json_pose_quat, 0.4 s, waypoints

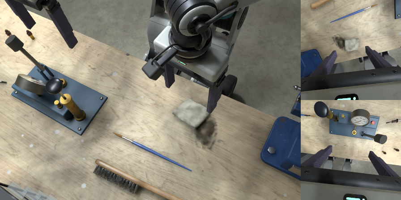R 507 -119 1070, 0 0 -100, 0 -100 0, 128. L 478 244 1013, 0 0 -100, -12 -99 0, 100. Camera 741 382 1580, -33 -33 -89, -51 85 -13
{"right": {"position": [0.507, -0.119, 1.070], "rotation": [0.000, -1.000, 0.000, 0.000], "gripper": 0.128}, "left": {"position": [0.478, 0.244, 1.013], "rotation": [0.000, -0.998, 0.063, -0.002], "gripper": 0.100}}

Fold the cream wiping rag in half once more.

{"done": true}
